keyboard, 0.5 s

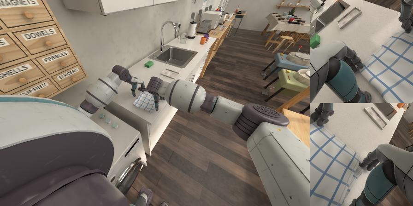R 39 598 528, 7 99 -14, 37 10 92, 105, tips 22 -5 154, 30 120 155, 6 121 154. L -140 600 651, -4 100 -6, -62 -7 -78, 68, tips 21 -14 153, 30 -103 155, 6 -102 154. Head 33 49. Camera 1534, 0 75 66, 100 0 0

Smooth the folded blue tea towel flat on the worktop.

L> a13 w9 x1 index -1 0 -1
